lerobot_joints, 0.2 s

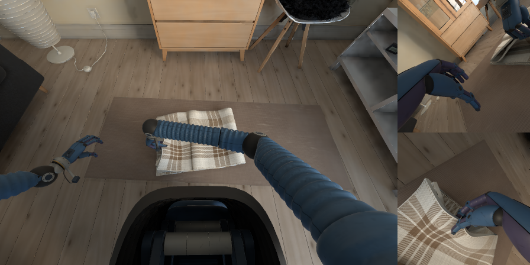R joints 71 4 -84 84 45 -75 -14, 566 221 147, 3 -42 -91, -4 90 -42, 10, tips 15 22 144, 24 48 143, 6 46 143, -11 43 138. L joints 25 90 -56 111 91 29 -22, 520 560 233, 40 -14 -91, -85 31 -42, 65, tips 15 -2 143, 23 -82 142, 6 -82 142, -11 -83 137. Torso joints 24. Camera 277 4 982, 42 -1 -91, -1 -100 1
{"right_j1.pos": 71.5, "right_j2.pos": 3.6, "right_j3.pos": -84.4, "right_j4.pos": 83.8, "right_j5.pos": 45.3, "right_j6.pos": -74.7, "right_j7.pos": -14.2, "right_grip.pos": 9, "right_thumb_x.pos": 14.5, "right_thumb_y.pos": 21.8, "right_thumb_z.pos": 144.4, "right_index_x.pos": 23.7, "right_index_y.pos": 47.5, "right_index_z.pos": 143.3, "right_middle_x.pos": 6.3, "right_middle_y.pos": 46.1, "right_middle_z.pos": 143.4, "right_ring_x.pos": -10.7, "right_ring_y.pos": 42.6, "right_ring_z.pos": 137.5, "left_j1.pos": 24.6, "left_j2.pos": 90.3, "left_j3.pos": -56.1, "left_j4.pos": 110.9, "left_j5.pos": 91.4, "left_j6.pos": 29.0, "left_j7.pos": -21.6, "left_grip.pos": 56, "left_thumb_x.pos": 15.0, "left_thumb_y.pos": -1.7, "left_thumb_z.pos": 143.0, "left_index_x.pos": 23.3, "left_index_y.pos": -81.5, "left_index_z.pos": 142.4, "left_middle_x.pos": 5.7, "left_middle_y.pos": -82.0, "left_middle_z.pos": 141.9, "left_ring_x.pos": -10.7, "left_ring_y.pos": -82.6, "left_ring_z.pos": 137.0, "t1.pos": 24.2}

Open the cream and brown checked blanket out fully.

{"right_j1.pos": 72.1, "right_j2.pos": 4.3, "right_j3.pos": -83.8, "right_j4.pos": 85.8, "right_j5.pos": 46.0, "right_j6.pos": -76.6, "right_j7.pos": -13.6, "right_grip.pos": 0, "right_thumb_x.pos": 17.0, "right_thumb_y.pos": 60.3, "right_thumb_z.pos": 139.9, "right_index_x.pos": 18.1, "right_index_y.pos": 28.0, "right_index_z.pos": 132.8, "right_middle_x.pos": 5.2, "right_middle_y.pos": 36.0, "right_middle_z.pos": 136.4, "right_ring_x.pos": -10.5, "right_ring_y.pos": 42.7, "right_ring_z.pos": 137.3, "left_j1.pos": 24.6, "left_j2.pos": 90.3, "left_j3.pos": -56.0, "left_j4.pos": 110.9, "left_j5.pos": 91.4, "left_j6.pos": 28.9, "left_j7.pos": -21.6, "left_grip.pos": 56, "left_thumb_x.pos": 15.1, "left_thumb_y.pos": -0.8, "left_thumb_z.pos": 142.6, "left_index_x.pos": 22.5, "left_index_y.pos": -82.1, "left_index_z.pos": 141.8, "left_middle_x.pos": 6.2, "left_middle_y.pos": -82.5, "left_middle_z.pos": 142.0, "left_ring_x.pos": -10.6, "left_ring_y.pos": -82.9, "left_ring_z.pos": 136.8, "t1.pos": 23.9}
